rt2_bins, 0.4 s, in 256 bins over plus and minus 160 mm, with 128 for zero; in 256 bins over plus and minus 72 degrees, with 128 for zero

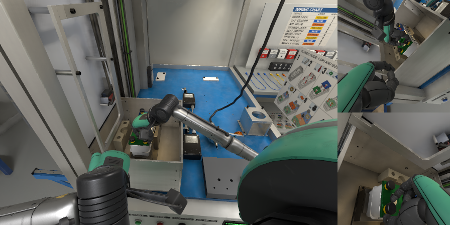R 491 -233 980, 6 -12 -99, 89 45 0, 16, tips 16 25 125, 15 68 126, 7 43 68, -10 41 60, -22 40 55. L 320 -62 1072, 26 25 -93, -83 55 -9, 0, tips 33 -78 95, 29 -110 121, 5 -40 64, -10 -37 59, -22 -38 54. Base. Head -36 36. Camera 84 -51 1437, 65 -47 -60, -58 -81 2

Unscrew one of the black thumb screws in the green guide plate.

0 127 127 128 153 138 47 214 128 128 128 128 128 128 127 129 131 128 128 130 128 128 129 128 128 128 128 128 128 255 128 128 128 128 128 128 128 128 128 128 128 128 128 128 128 128 128 128 128 128
